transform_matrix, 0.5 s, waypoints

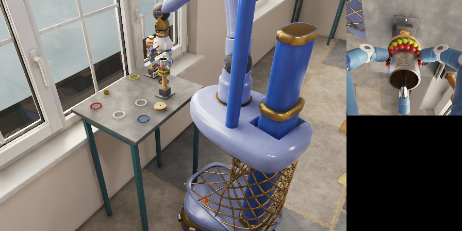R 390 126 964, 0 0 -100, 99 -16 0, 49, tips 0 -33 136, 28 16 135, -28 16 136. Base. Camera -609 891 1609, 62 -51 -60, -64 -76 -2
matrix: 0.160 0.987 -0.001 0.390 0.987 -0.160 -0.001 0.126 -0.001 -0.001 -1.000 0.964; gripper: 0.049; thumb: 0.000 -0.033 0.136; index: 0.028 0.016 0.135; middle: -0.028 0.016 0.136
base: 0.000 0.000 0.000

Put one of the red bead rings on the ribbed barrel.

matrix: 0.171 0.985 -0.003 0.390 0.985 -0.171 0.002 0.126 0.002 -0.003 -1.000 0.957; gripper: 0.046; thumb: 0.000 -0.032 0.136; index: 0.027 0.016 0.135; middle: -0.027 0.016 0.136
